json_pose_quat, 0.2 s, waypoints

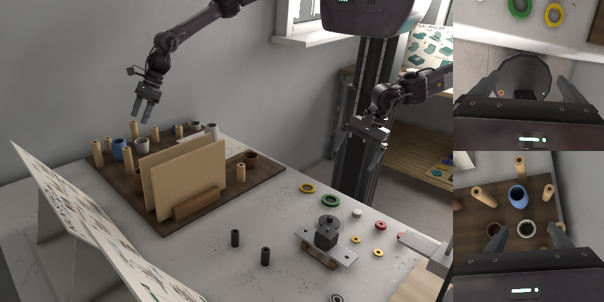R 607 -527 851, 50 -5 -87, -11 -99 0, 76. L 213 114 790, 22 -18 -96, 5 -98 20, 110. Base. Camera 1124 502 1322, -59 -64 -49, -73 68 -1
{"right": {"position": [0.607, -0.527, 0.851], "rotation": [0.012, 0.964, -0.053, 0.259], "gripper": 0.076}, "left": {"position": [0.213, 0.114, 0.790], "rotation": [0.097, 0.989, 0.035, 0.107], "gripper": 0.110}, "base": [0.000, 0.000, 0.000]}

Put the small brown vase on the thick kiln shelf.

{"right": {"position": [0.607, -0.526, 0.851], "rotation": [0.013, 0.965, -0.053, 0.258]}, "left": {"position": [0.214, 0.115, 0.789]}, "base": [0.000, 0.000, 0.078]}
